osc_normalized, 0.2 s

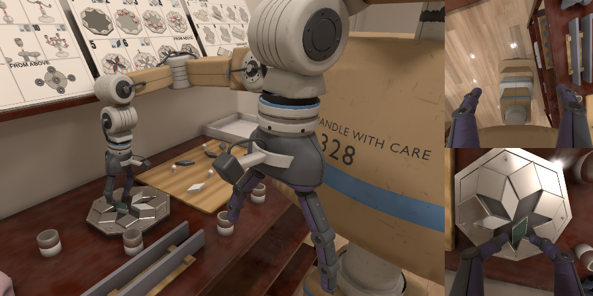R 280 -575 820, 7 -11 -99, 86 52 0, 34, tips 0 -26 146, 0 25 146. L 283 -32 1031, 0 0 -100, 0 -100 0, 126, tips 0 75 146, 0 -74 147. Base. Camera 513 140 1276, -59 -70 -40, -77 64 1

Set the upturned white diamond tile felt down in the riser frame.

[0.001, 0.000, -0.041, 0.000, 0.009, -0.005, 0.45, 0.000, 0.000, 0.000, 0.000, 0.000, 0.000, 0.000, 0.000, 0.000, 0.000, 0.000, 0.000, -1.00, 0.000, 0.000, 0.000, 0.000, 0.000, 0.000, 0.000, 0.000, 0.000]
